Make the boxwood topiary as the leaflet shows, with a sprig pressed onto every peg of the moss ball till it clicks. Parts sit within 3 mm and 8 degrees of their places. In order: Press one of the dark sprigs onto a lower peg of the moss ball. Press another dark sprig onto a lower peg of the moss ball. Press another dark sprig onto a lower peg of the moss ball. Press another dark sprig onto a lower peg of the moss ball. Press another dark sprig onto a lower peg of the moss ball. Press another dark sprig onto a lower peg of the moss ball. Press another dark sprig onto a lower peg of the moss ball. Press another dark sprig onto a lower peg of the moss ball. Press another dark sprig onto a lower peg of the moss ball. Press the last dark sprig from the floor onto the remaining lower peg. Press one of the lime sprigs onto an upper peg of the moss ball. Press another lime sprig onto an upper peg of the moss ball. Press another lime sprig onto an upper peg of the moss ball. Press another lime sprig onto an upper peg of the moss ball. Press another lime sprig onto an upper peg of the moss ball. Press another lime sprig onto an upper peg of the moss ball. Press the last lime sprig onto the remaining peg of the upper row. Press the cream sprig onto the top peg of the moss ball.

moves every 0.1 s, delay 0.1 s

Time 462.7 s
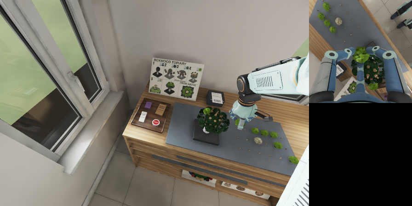C548 R601625338535593496407535493031t500478646i521512646m479512647e561516271 E515548

R456487511503490485500
R456493511504489486500
R457499512505488487500
R459509512505488487500
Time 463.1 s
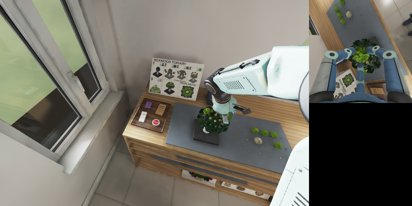C548 R583620343554583509419555481031t500477647i521512646m479512647e550515270 E515548

R463517513506488488500
R474524511505489492500
R486526508503492496500
R496523506502496498500
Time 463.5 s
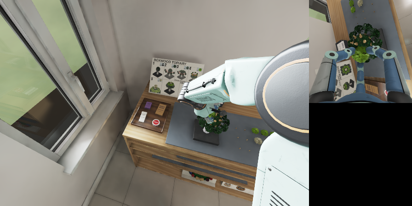C548 R570628349564573524432568473031t500477647i521512646m479512647e543519276 E515548

R502516504
R503508502
hold
R501500500500499500500
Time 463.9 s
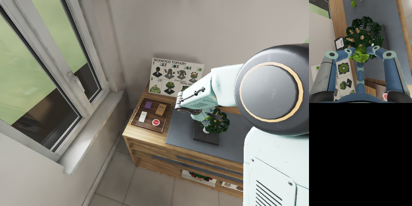C548 R569633350564572526433569473031t500477647i521512646m479512647e542522279 E515548

hold
hold
Rt500506498i493497498
R501502500i492497497m509495496
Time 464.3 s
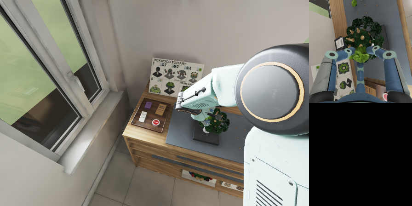C548 R570633350564572527434569472031t500478647i521512646m479512647e542522279 E515548

R503503501
R504504501i492496497
R504504501
R503504501
